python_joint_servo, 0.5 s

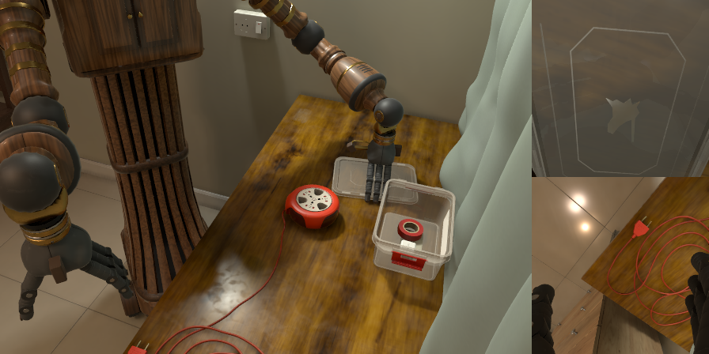R joints 52 0 61 0 -112 -90, 699 -237 256, 0 0 -100, 0 100 0, 126, tips 0 -75 145, 23 74 147, 0 74 147, -23 74 147. L joints -4 46 76 48 -76 -45, 405 573 -1, 1 0 -100, -83 56 -1, 126, tips 0 101 126, 23 -99 131, 0 -99 131, -23 -99 131. Torso joints 822. Camera 1213 -138 852, -71 31 -63, 40 92 0
right.servo_j([0.905, 0.000, 1.057, 0.000, -1.963, -1.571])
right.gripper.move(0.126)
right.move_thumb(0.000, -0.075, 0.145)
right.move_index(0.023, 0.074, 0.147)
right.move_middle(0.000, 0.074, 0.147)
right.move_ring(-0.023, 0.074, 0.147)
left.servo_j([-0.068, 0.798, 1.326, 0.833, -1.322, -0.779])
left.gripper.move(0.126)
left.move_thumb(0.000, 0.101, 0.126)
left.move_index(0.023, -0.099, 0.131)
left.move_middle(0.000, -0.099, 0.131)
left.move_ring(-0.023, -0.099, 0.131)
torso.move(0.822)

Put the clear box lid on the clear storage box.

right.servo_j([0.906, 0.000, 1.056, -0.001, -1.962, -1.571])
left.servo_j([-0.067, 0.800, 1.329, 0.831, -1.326, -0.776])
left.move_thumb(0.000, 0.088, 0.136)
left.move_index(0.023, -0.091, 0.136)
left.move_middle(0.000, -0.090, 0.136)
left.move_ring(-0.023, -0.091, 0.136)
